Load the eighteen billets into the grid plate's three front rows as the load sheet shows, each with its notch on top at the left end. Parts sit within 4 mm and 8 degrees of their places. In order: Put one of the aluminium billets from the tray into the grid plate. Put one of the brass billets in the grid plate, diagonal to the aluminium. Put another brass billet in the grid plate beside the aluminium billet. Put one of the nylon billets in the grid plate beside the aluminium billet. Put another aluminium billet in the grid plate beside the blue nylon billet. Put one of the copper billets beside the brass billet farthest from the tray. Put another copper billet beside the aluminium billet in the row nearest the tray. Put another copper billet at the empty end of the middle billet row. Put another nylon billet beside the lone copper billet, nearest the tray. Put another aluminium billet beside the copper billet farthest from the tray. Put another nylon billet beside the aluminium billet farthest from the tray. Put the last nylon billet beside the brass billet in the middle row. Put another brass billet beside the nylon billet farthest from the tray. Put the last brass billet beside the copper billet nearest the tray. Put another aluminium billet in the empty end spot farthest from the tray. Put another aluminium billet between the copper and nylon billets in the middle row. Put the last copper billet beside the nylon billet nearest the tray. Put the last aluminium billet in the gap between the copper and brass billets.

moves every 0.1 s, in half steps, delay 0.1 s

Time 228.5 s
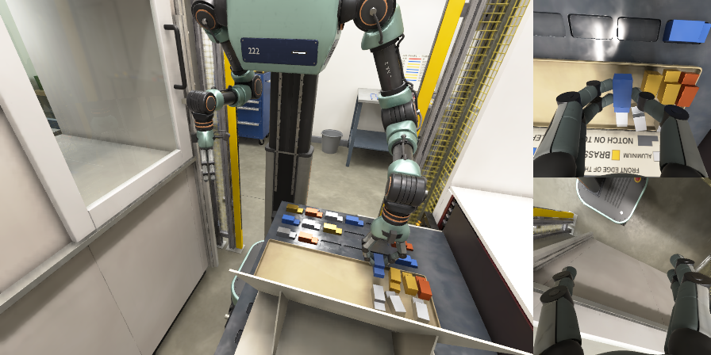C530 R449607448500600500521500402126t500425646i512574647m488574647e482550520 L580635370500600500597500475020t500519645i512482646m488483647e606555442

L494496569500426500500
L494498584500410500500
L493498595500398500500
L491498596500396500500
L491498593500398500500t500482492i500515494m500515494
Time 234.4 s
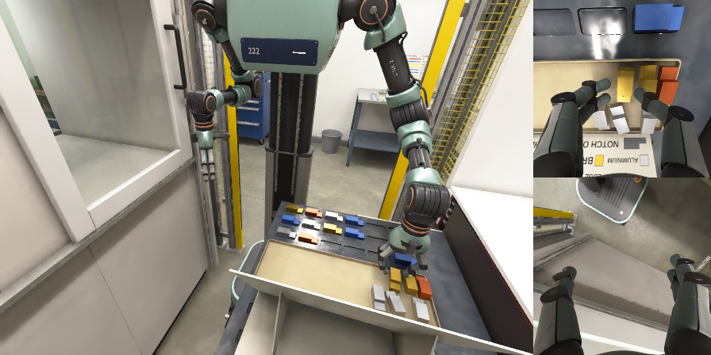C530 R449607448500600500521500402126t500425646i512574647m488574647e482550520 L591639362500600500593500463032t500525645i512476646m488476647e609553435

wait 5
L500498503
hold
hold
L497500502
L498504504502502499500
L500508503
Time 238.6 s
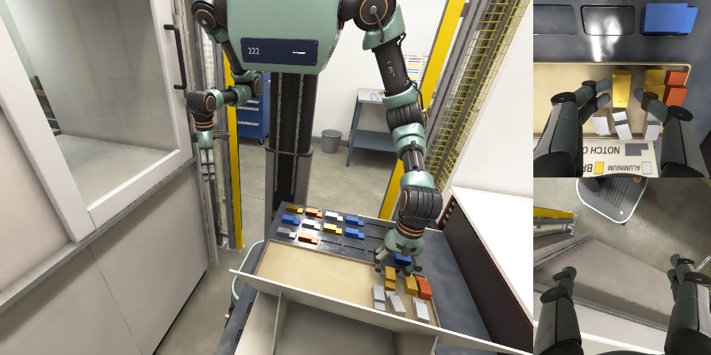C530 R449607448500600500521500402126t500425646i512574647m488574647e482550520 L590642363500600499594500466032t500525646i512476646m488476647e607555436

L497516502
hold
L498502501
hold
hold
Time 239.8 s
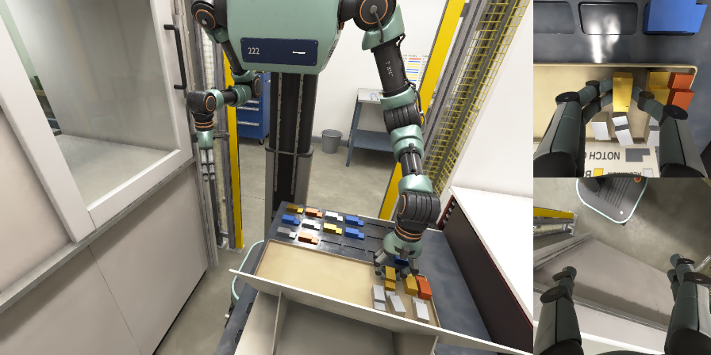C530 R449607448500600500521500402126t500425646i512574647m488574647e482550520 L589645364500600500594500466021t500519646i512481646m488481647e605555435

L501482502t500480491i500515495m500515494
L500466500m500515494
L498458501t500482492
L499456506500498500500m500515495
L502464516500488500500i500514495
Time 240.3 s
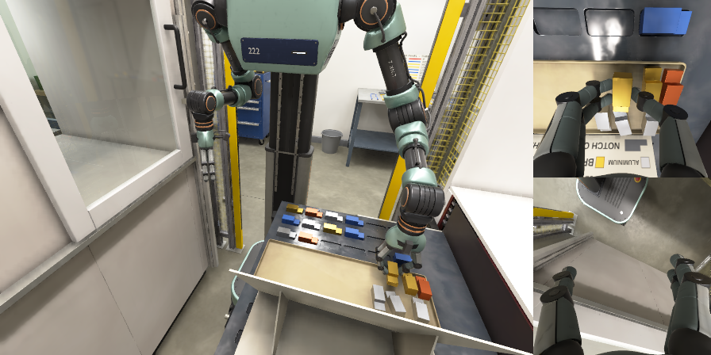C530 R449607448500600500521500402126t500425646i512574647m488574647e482550520 L590637364500600500594500467020t500518645i512481646m488481646e610553436

L505476534500474500500
L511488566500448500500
L519494593500426500500
L522496608500414500500t500483493i500513495m500514495
L522496611498412501500
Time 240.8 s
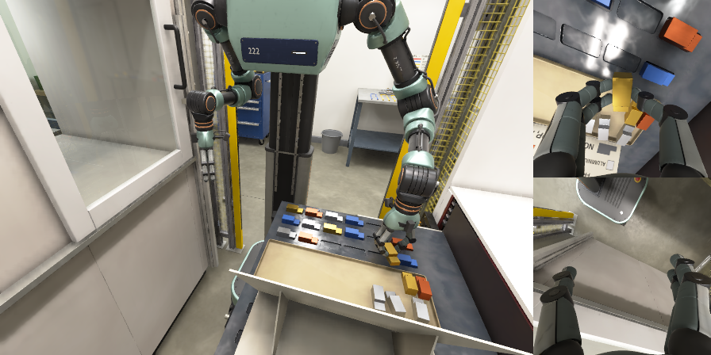C530 R449607448500600500521500402126t500425646i512574647m488574647e482550520 L594635383501600500598499520020t500518645i512481646m488481647e622543449

L522498611498410501500
L520498609501410502500
L519498607501410502500
L518496599500418500500
L516504583500432500500
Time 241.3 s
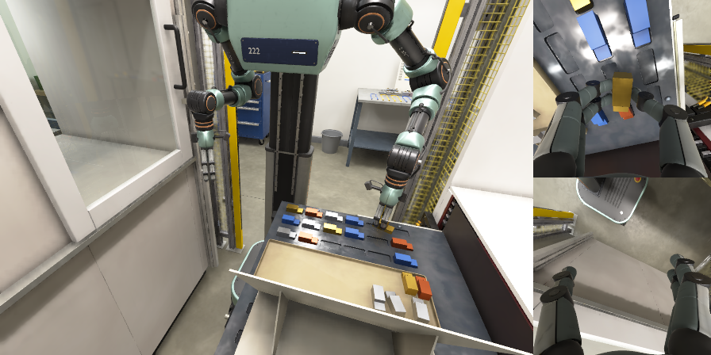C530 R449607448500600500521500402126t500425646i512574647m488574647e482550520 L600635415500600500547500588020t500518645i512481646m488481647e634526464

L511518559501452502500
L506530532503472500500
L501532512
L498528501
L496520498
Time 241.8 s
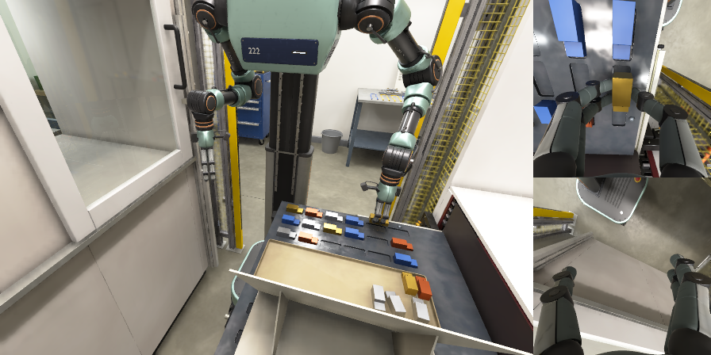C530 R449607448500600500521500402126t500425646i512574647m488574647e482550520 L602642421500600500530500595020t500518645i512481646m488481647e629529471

L497510500499500498500
L498502501
hold
hold
hold
hold
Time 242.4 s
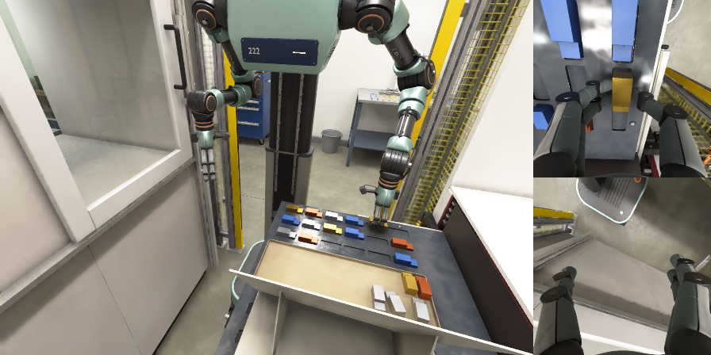C530 R449607448500600500521500402126t500425646i512574647m488574647e482550520 L601644421500600500530500595020t500518645i512481646m488481647e627530472

L499498498
L498498497
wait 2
L498496501
hold
L498498501
L497502502
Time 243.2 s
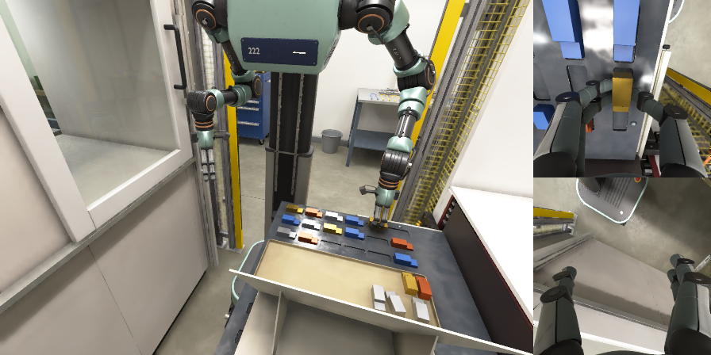C530 R449607448500600500521500402126t500425646i512574647m488574647e482550520 L601644420500600500530500595020t500518645i512481646m488481647e627531471

L494506502
L496508501
L498508501
L498508501
L497506500
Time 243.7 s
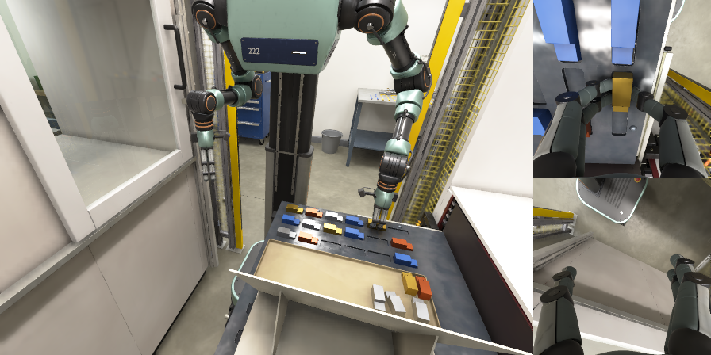C530 R449607448500600500521500402126t500425646i512574647m488574647e482550520 L601647421500600500530500595020t500518645i512481646m488481647e624533472

hold
hold
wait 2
Lt500486495i500511497m500512496
L500500500t500495498i500504499m500504499
Lt500501500i500499500m500499500
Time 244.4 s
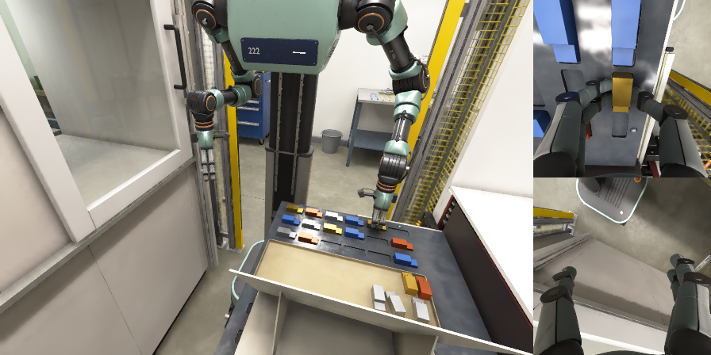C530 R449607448500600500521500402126t500425646i512574647m488574647e482550520 L601648421500600500530500595020t500519645i512481646m488481647e624534473

L499496498t500502500i500498500m500498500
L499482498t500503500i500497500m500497500
L500466500t500503500i500496500m500496500
L500456500i500498500
L499456498501498502500t500502500i500498500
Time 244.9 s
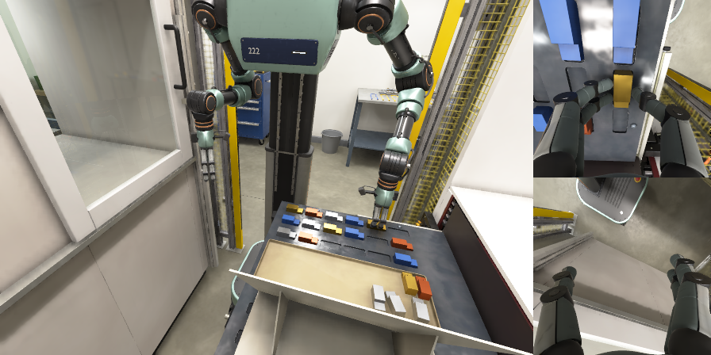C530 R449607448500600500521500402126t500425646i512574647m488574647e482550520 L601642421500600500530500595029t500523646i512477646m488477647e629529471

L498464487501490502500t500502500
L496478471500478500500
L496490444500458500500
L497496418500440500500
L497498401500428500500
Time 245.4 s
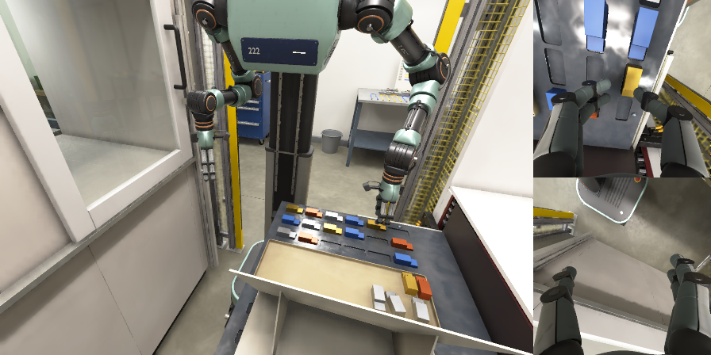C530 R449607448500600500521500402126t500425646i512574647m488574647e482550520 L601636409500600500500500600032t500525646i512476647m488476647e633528462

L495498392500422500500
L494498388500418500500
L496498389499418498500
L496498389499418498500
L495498395500422500500
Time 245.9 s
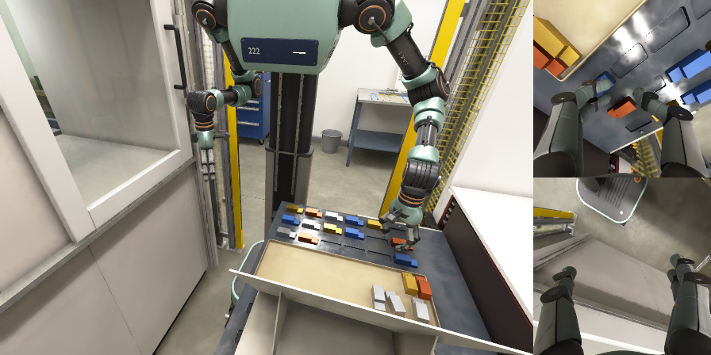C530 R449607448500600500521500402126t500425646i512574647m488574647e482550520 L600636378500600500430500572032t500525646i512476647m488476647e624542445

L496498404500428500500
L497498418499438498500
L496502441499456498500
L497506465499474498500
L498508487499488498500
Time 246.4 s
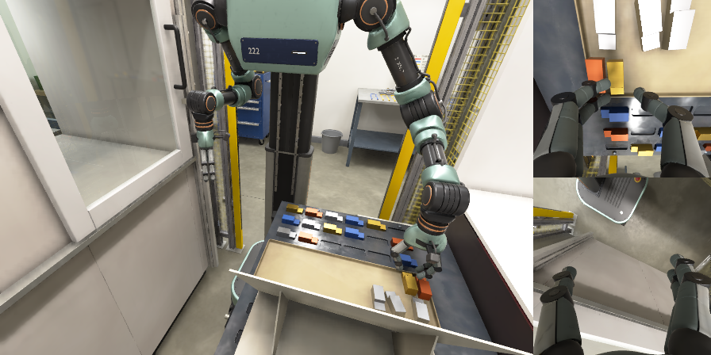C530 R449607448500600500521500402126t500425646i512574647m488574647e482550520 L599637359499600500405499531032t500525646i512476647m488476647e614550431

L499508498
L500506503
hold
hold
hold
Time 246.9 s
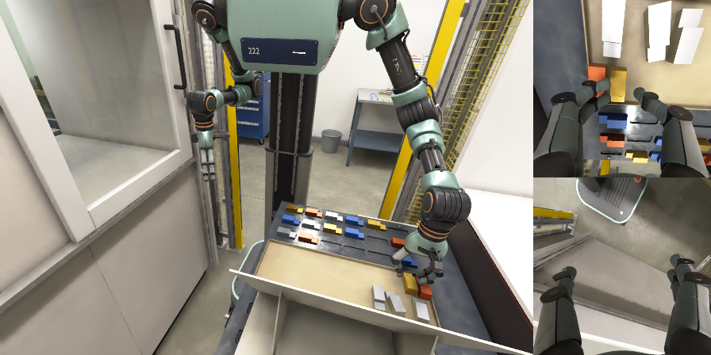C530 R449607448500600500521500402126t500425646i512574647m488574647e482550520 L599639358500600500404500528032t500525646i512476647m488476647e612550431

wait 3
L500498503
hold
L500498503
hold
hold
L502502503503500510500
L506504505505500521500
L505506504503500515500
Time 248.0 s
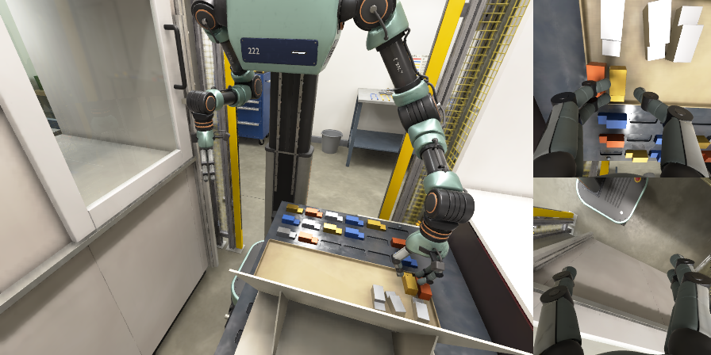C530 R449607448500600500521500402126t500425646i512574647m488574647e482550520 L600640359492600502404492528032t500525646i512476647m488476647e614549430

L501508502
L496508501
L494504502
L491504504
L486502505i500498501
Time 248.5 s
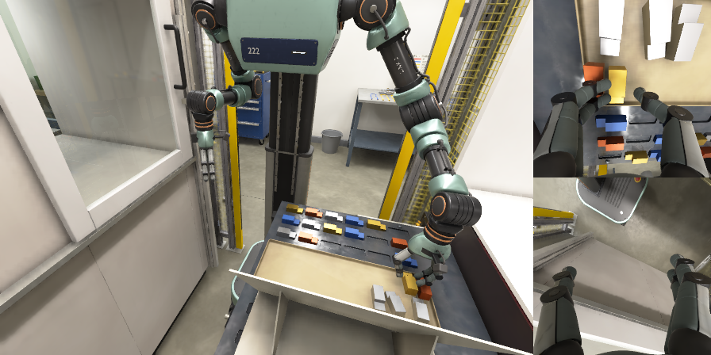C530 R449607448500600500521500402126t500425646i512574647m488574647e482550520 L599641359491600502404491528032t500525646i512476646m488476647e614549429

L482502506m500499500
L480502507
L480502507
L482504509m500501500
hold
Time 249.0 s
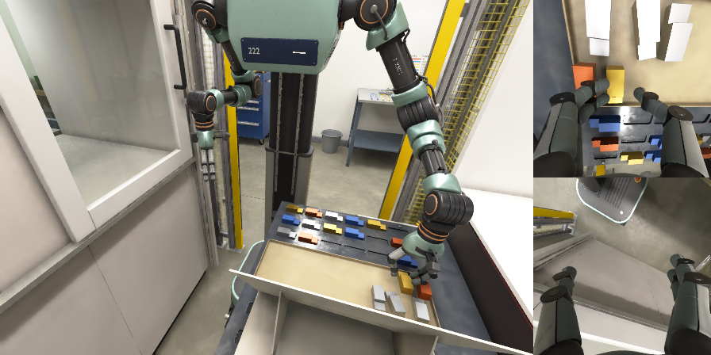C530 R449607448500600500521500402126t500425646i512574647m488574647e482550520 L595641360491600502404491528034t500525646i512475647m488475647e612551431

L494502505i500501501m500502500
L500496503500498493500
L504490502495498484500
L504490499497500485500i500501500
L503492500i500501499
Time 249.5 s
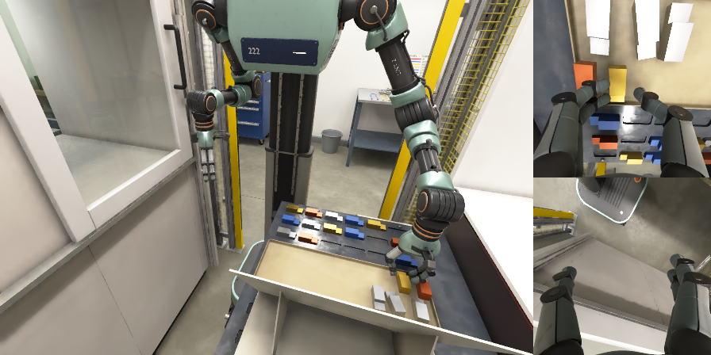C530 R449607448500600500521500402126t500425646i512574647m488574647e482550520 L596640360500600500404499528032t500525646i512476647m488476647e611551432

hold
hold
hold
L501504494500498500500
L503508488
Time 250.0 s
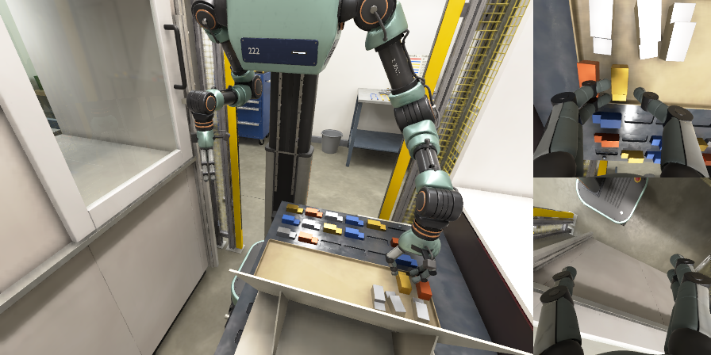C530 R449607448500600500521500402126t500425646i512574647m488574647e482550520 L597640359499600500404499527032t500525646i512476646m488476647e611552432

L501512492499498498500
L499514498
L495514504
L492514503
hold
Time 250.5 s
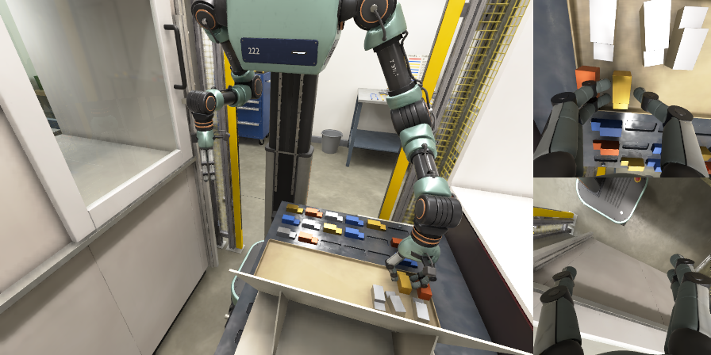C530 R449607448500600500521500402126t500425646i512574647m488574647e482550520 L596644358500600500403500526031t500525646i512477646m488476647e607553430

hold
hold
Li500499501
Li500498501
hold
L500500500
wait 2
Lt500495500i500505500m500505500
hold
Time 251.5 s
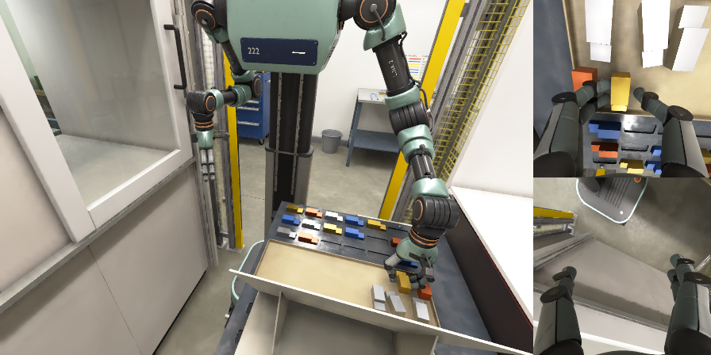C530 R449607448500600500521500402126t500425646i512574647m488574647e482550520 L596645358500600500403501526028t500523646i512478647m488478647e607554430

Lt500495500i500505500m500505500
Lt500495500i500499500m500499500
L498498501t500494497i500505498m500505498
Lt500486494i500512496m500512496
Lt500480490i500518493m500518493
Lt500480491
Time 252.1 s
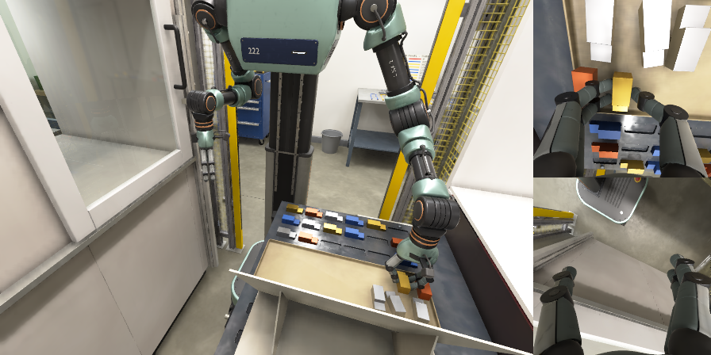C530 R449607448500600500521500402126t500425646i512574647m488574647e482550520 L596645358500600500403500526020t500518645i512482646m488481646e607554430

L498490501t500480491m500517494
L498476501i500517494
L500462503t500479491
L500456503
L493460508500506500500
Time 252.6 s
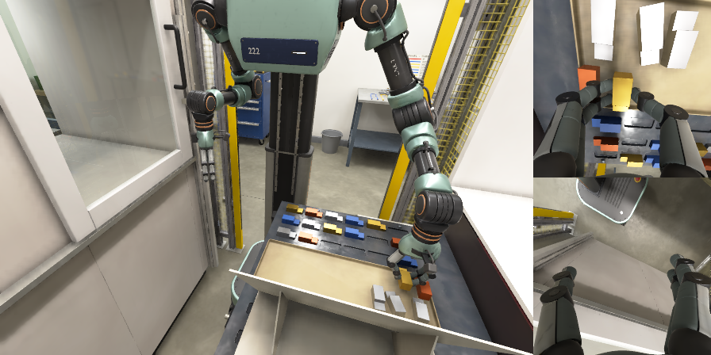C530 R449607448500600500521500402126t500425646i512574647m488574647e482550520 L596637358500600500404500527020t500518645i512482646m488481646e611551431

L483472517500518500500
L464484536500540500500t500481492
L440490557500564500500
L420496576500584500500
L412496587500594500500
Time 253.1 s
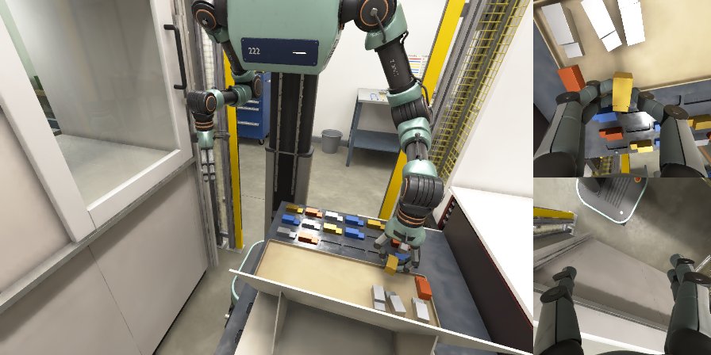C530 R449607448500600500521500402126t500425646i512574647m488574647e482550520 L581635372500600499432500574020t500518645i512482646m488481646e609553442

L409496589500600500500t500481492i500515494m500515494
L406496589502602499500
L410498583502596499500
L421498575500586500500
L440506557501566502500
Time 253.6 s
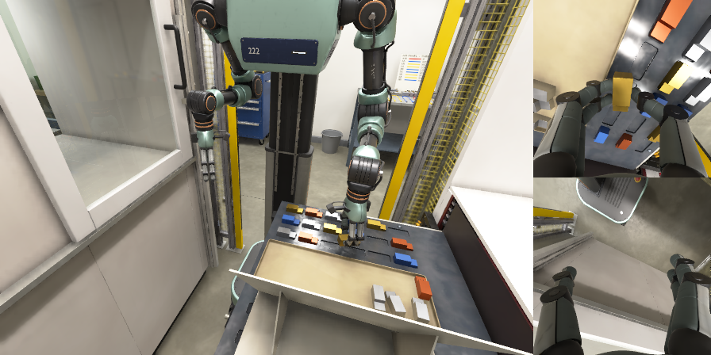C530 R449607448500600500521500402126t500425646i512574647m488574647e482550520 L559635394500600499512501599020t500518645i512482646m488481646e588558465

L458518538501546502500
L478530521502526499500
L495532506
L500526500
L500516500
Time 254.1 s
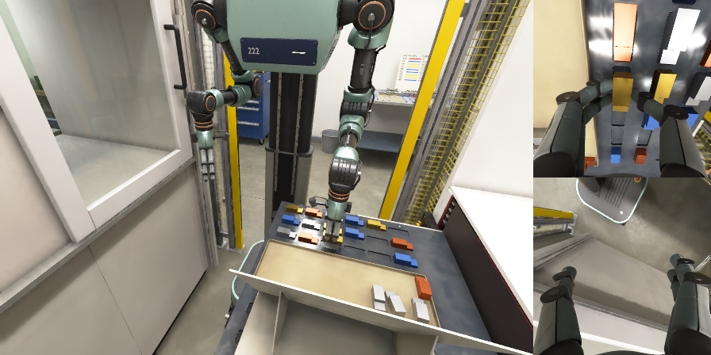C530 R449607448500600500521500402126t500425646i512574647m488574647e482550520 L554642398500600500528500596020t500518645i512482646m488481646e579559469

L500508500
hold
L501498502498500501500
hold
hold
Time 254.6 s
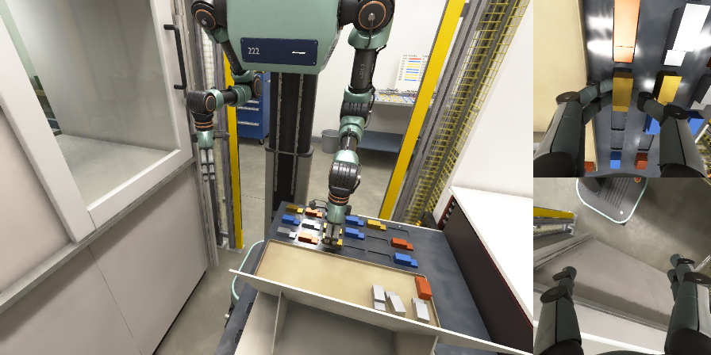C530 R449607448500600500521500402126t500425646i512574647m488574647e482550520 L555644398500600500528500596020t500518645i512482646m488481646e580559469

hold
L494500499
L492504499
L494508499
L498510501
L500510500
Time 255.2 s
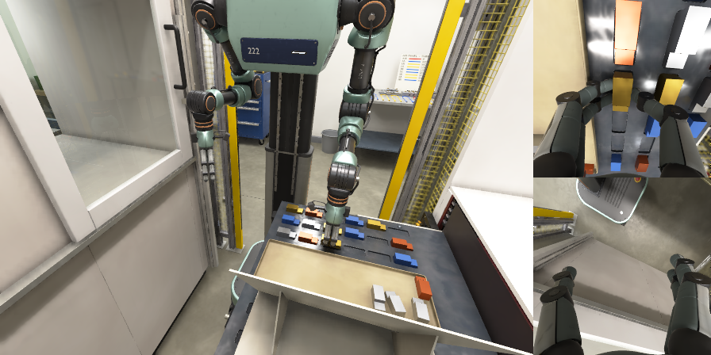C530 R449607448500600500521500402126t500425646i512574647m488574647e482550520 L554646398500600500528500596020t500518645i512482646m488481646e578559468

L500508500
hold
hold
L500498500
hold
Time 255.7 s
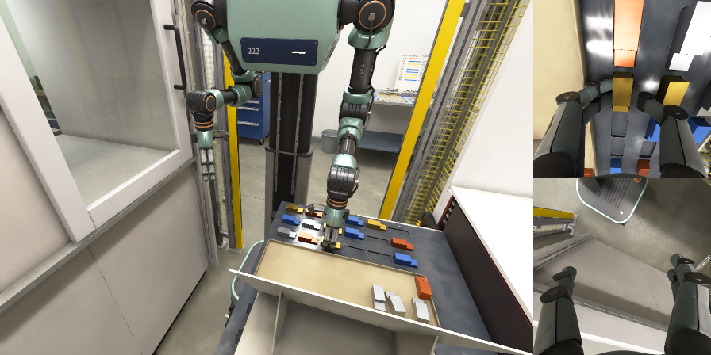C530 R449607448500600500521500402126t500425646i512574647m488574647e482550520 L554647398500600500528500596020t500518645i512482646m488481646e578560468

L500500500t500486494i500511496m500511496
Lt500495499i500504499m500504499
L500500500502500499500t500501500i500499500m500499500
Lt500502500i500498500m500498500
L500496500t500503500i500497500m500497500
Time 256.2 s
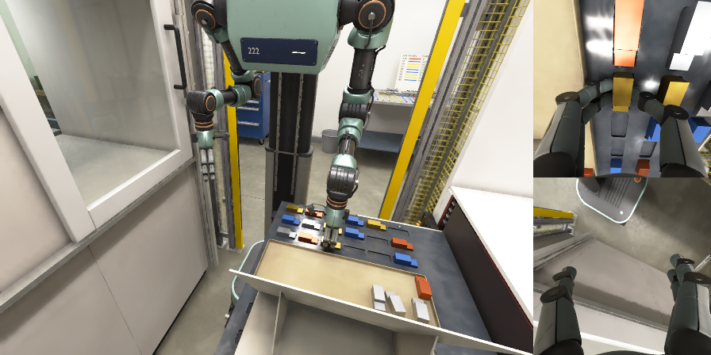C530 R449607448500600500521500402126t500425646i512574647m488574647e482550520 L554647398500600500528500596024t500521645i512480646m488480646e578560467

L500482500i500497500m500497500
L501468502t500502500
L500458503i500498500
L500456500500498500500m500499500
L509466489500490500500t500501500i500499500m500499500
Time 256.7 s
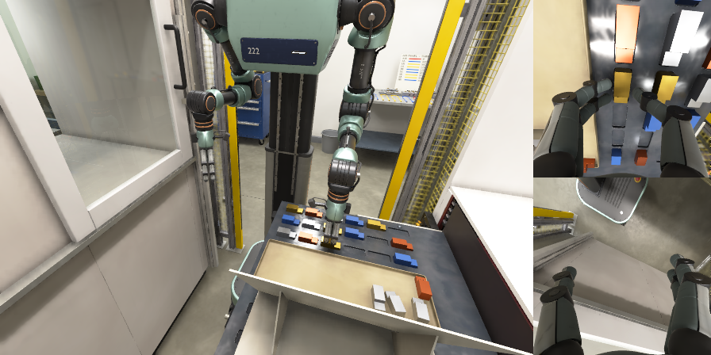C530 R449607448500600500521500402126t500425646i512574647m488574647e482550520 L554638397500600500527500596029t500523645i512477646m488477646e579559470

L522480472500480500500t500501500i500499500
L540490443500462500500t500501500
L557498419500444500500t500501500
L568500403500432500500
L576500394500424500500
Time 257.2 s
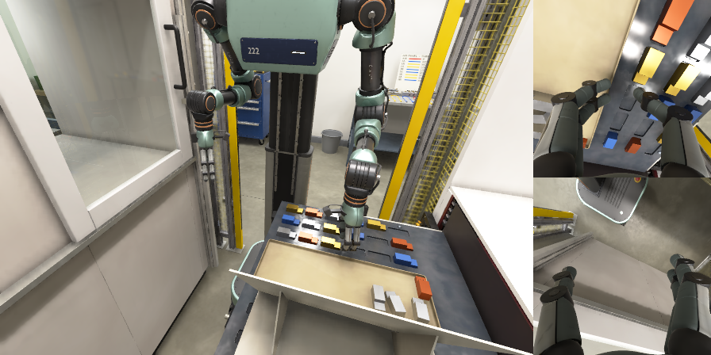C530 R449607448500600500521500402126t500425646i512574647m488574647e482550520 L566636381500600500486500599031t500525645i512476647m488476646e593560453

L578498393500424500500
L578496393500424500500
L577496392499422498500
L573498397499424498500
L569498405497430500500
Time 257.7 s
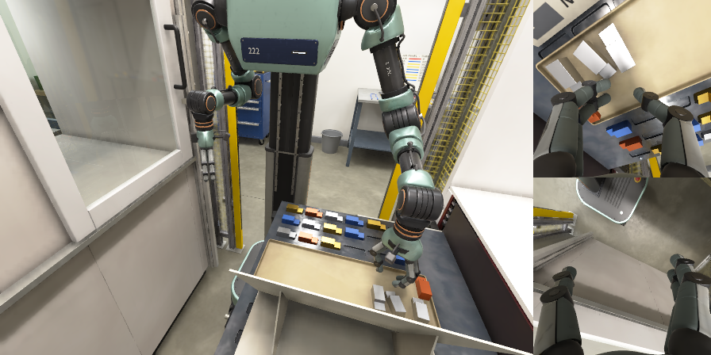C530 R449607448500600500521500402126t500425646i512574647m488574647e482550520 L587637351500600501424499564032t500525645i512476647m488476646e602555425

L556498421497442500500
L540502446499460498500
L525504469499476498500
L511508487499488498500
L502508499
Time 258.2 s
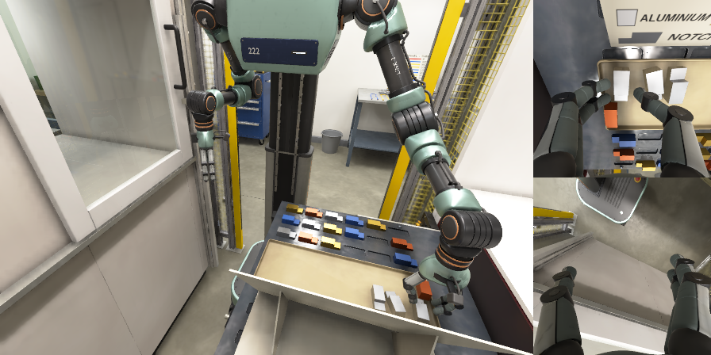C530 R449607448500600500521500402126t500425646i512574647m488574647e482550520 L597638337500600501406500535032t500525645i512476647m488476646e600552411

L498504501
L500502503
hold
hold
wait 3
L498496504
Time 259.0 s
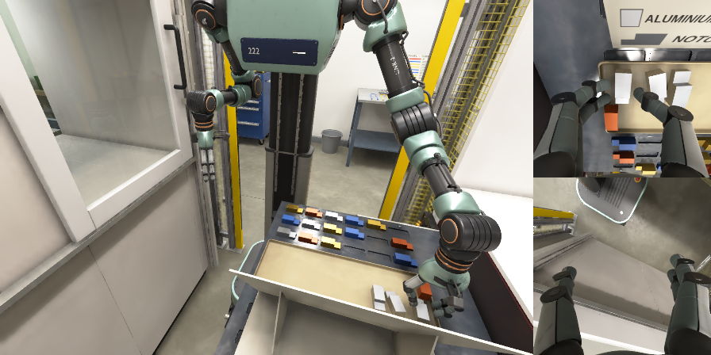C530 R449607448500600500521500402126t500425646i512574647m488574647e482550520 L597639337500600501406500535032t500525645i512476647m488476646e599552411

hold
hold
hold
L500512503498498501500
L498524504
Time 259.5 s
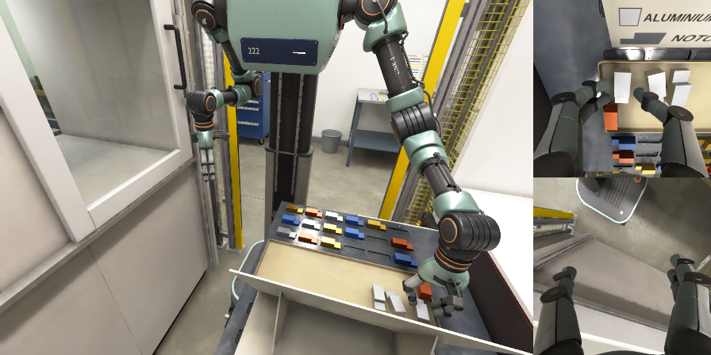C530 R449607448500600500521500402126t500425646i512574647m488574647e482550520 L597640337500600500406500534032t500525645i512476647m488476646e599552411

L496524505
L497518502
L498510501
hold
hold
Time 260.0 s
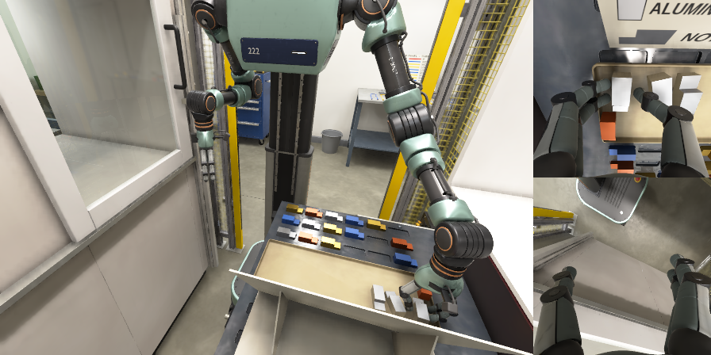C530 R449607448500600500521500402126t500425646i512574647m488574647e482550520 L597645338500600500406500534031t500525645i512476647m488476646e596552410

Lt500496500i500504500m500504500
Lt500495500i500505500m500505500
hold
Lt500495500i500505500m500505500
Lt500496499i500503499m500503499
Lt500487495i500510497m500510497
L500496503t500478490i500517493m500517493
L500482503t500478490
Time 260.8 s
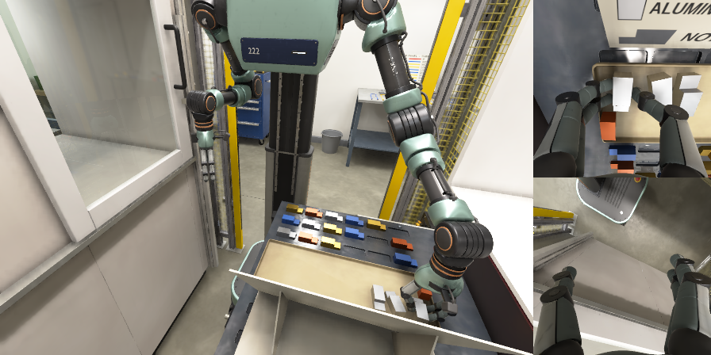C530 R449607448500600500521500402126t500425646i512574647m488574647e482550520 L597645338500600500406500534021t500519645i512481647m488481646e597552410

L500466500i500517494m500517494
L500458500
L499456506t500480491
L503466518500508500500
L509478533500518500500m500516494
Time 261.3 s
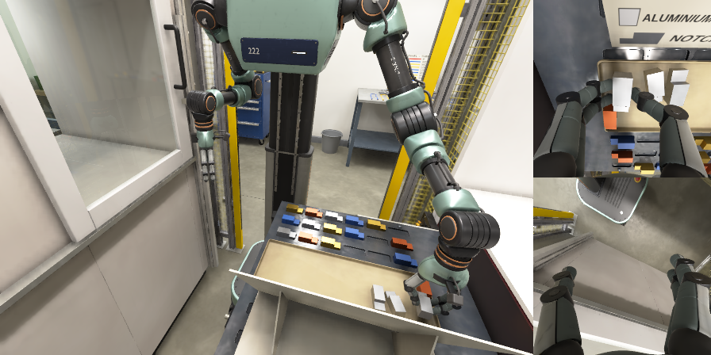C530 R449607448500600500521500402126t500425646i512574647m488574647e482550520 L597636338500600500406500535020t500518645i512482646m488482646e603552414

L517490560500534500500
L524494587500548500500
L531496606500558500500t500481492i500516494
L532498615501562502500
L532498618501564502500
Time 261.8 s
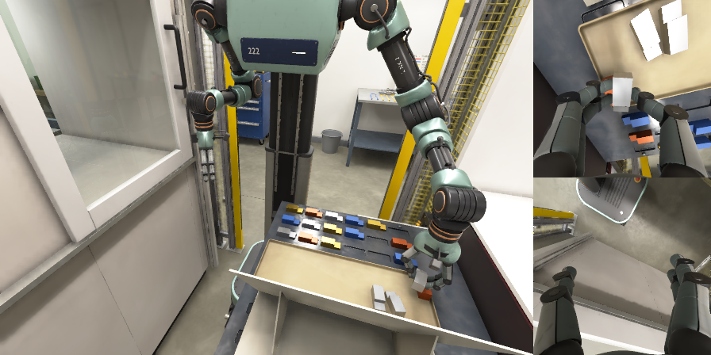C530 R449607448500600500521500402126t500425646i512574647m488574647e482550520 L603635359501600500428501570020t500518645i512482646m488482646e621545434

L531498614500564500500
L533498617500566500500
L531498614501566502500
L533498617503566500500
L532498615502564499500
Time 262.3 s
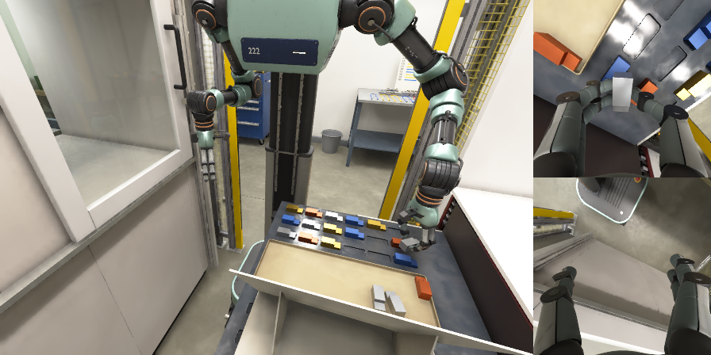C530 R449607448500600500521500402126t500425646i512574647m488574647e482550520 L614635394500600500489500599020t500518645i512482646m488482646e639523447

L530498605500558500500
L523500589501550502500
L517514560500534500500
L510528537502520499500
L504532519502510499500
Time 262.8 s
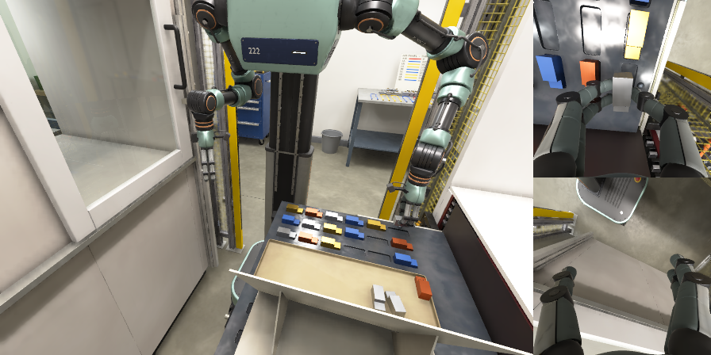C530 R449607448500600500521500402126t500425646i512574647m488574647e482550520 L619637414500600499527501596020t500518645i512482646m488482646e642515455

L499530506
L497524500
L497514500
L498506501
hold
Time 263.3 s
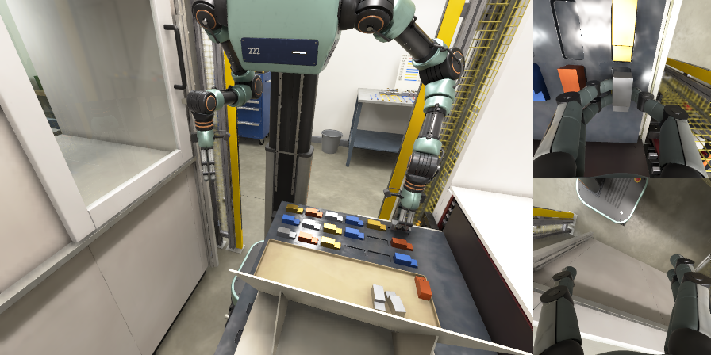C530 R449607448500600500521500402126t500425646i512574647m488574647e482550520 L620644415500600500530500595020t500518645i512482646m488482646e637522460

hold
hold
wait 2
L498498497
hold
hold
